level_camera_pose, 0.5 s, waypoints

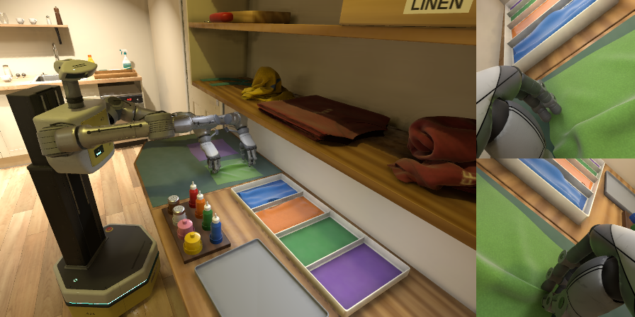R -110 673 1167, 0 100 0, 51 0 -86, 0, tips 18 45 133, 26 60 135, 7 58 134, -11 47 60. L 59 669 1269, 1 100 1, -53 0 85, 67, tips 12 -9 134, 25 -93 135, 7 -92 136, -11 -44 71. Base. Camera 699, 1 46 89, 100 -2 0
R472668542500600500551500414000t500500500i500500500m500500500r500500500 L515667567501600501447500585067t500500500i500500500m500500500r500500500 B500500500

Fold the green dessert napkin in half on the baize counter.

R473668542500600499551499414000t501513495i498492497m499495498r500499500 L515670567500600499447501585067r500500499
